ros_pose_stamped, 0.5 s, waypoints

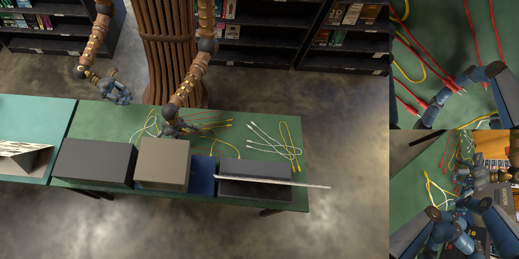R 462 -129 952, 30 87 -40, 87 -8 49, 0, tips 0 16 154, 17 0 179, 0 -24 111, -17 0 179. L 592 146 815, 0 0 -100, 92 39 0, 16, tips 0 17 163, 129 0 170, 0 -18 163, -129 0 171. Base. Camera 1104 346 2061, -41 -7 -91, -11 99 -3
right_pose: {position: {x: 0.4624, y: -0.1292, z: 0.9517}, orientation: {x: -0.523, y: -0.653, z: -0.518, w: 0.181}}
right_gripper: {position: 0.0000}
right_thumb: {thumb_x: 0.0000, thumb_y: 0.0163, thumb_z: 0.1540}
right_index: {index_x: 0.0173, index_y: 0.0004, index_z: 0.1793}
right_middle: {middle_x: -0.0001, middle_y: -0.0237, middle_z: 0.1112}
right_ring: {ring_x: -0.0172, ring_y: 0.0003, ring_z: 0.1787}
left_pose: {position: {x: 0.5915, y: 0.1461, z: 0.8147}, orientation: {x: -0.552, y: -0.834, z: -0.002, w: 0.001}}
left_gripper: {position: 0.0157}
left_thumb: {thumb_x: 0.0000, thumb_y: 0.0169, thumb_z: 0.1631}
left_index: {index_x: 0.1290, index_y: -0.0003, index_z: 0.1702}
left_middle: {middle_x: 0.0001, middle_y: -0.0184, middle_z: 0.1632}
left_ring: {ring_x: -0.1290, ring_y: 0.0001, ring_z: 0.1708}
base: {forward: 0.0000, left: 0.0000, turn_left: 0.000}

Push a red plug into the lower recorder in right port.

right_pose: {position: {x: 0.4622, y: -0.1293, z: 0.9518}, orientation: {x: -0.523, y: -0.652, z: -0.518, w: 0.181}}
right_thumb: {thumb_x: 0.0000, thumb_y: 0.0194, thumb_z: 0.1497}
right_middle: {middle_x: -0.0001, middle_y: -0.0257, middle_z: 0.1131}
right_ring: {ring_x: -0.0172, ring_y: 0.0005, ring_z: 0.1789}
left_pose: {position: {x: 0.5904, y: 0.1455, z: 0.8235}, orientation: {x: -0.552, y: -0.834, z: -0.002, w: 0.001}}
left_gripper: {position: 0.0007}
left_thumb: {thumb_x: 0.0000, thumb_y: 0.0094, thumb_z: 0.1577}
left_index: {index_x: 0.1178, index_y: -0.0003, index_z: 0.1766}
left_middle: {middle_x: 0.0001, middle_y: -0.0051, middle_z: 0.1537}
left_ring: {ring_x: -0.1288, ring_y: 0.0001, ring_z: 0.1709}
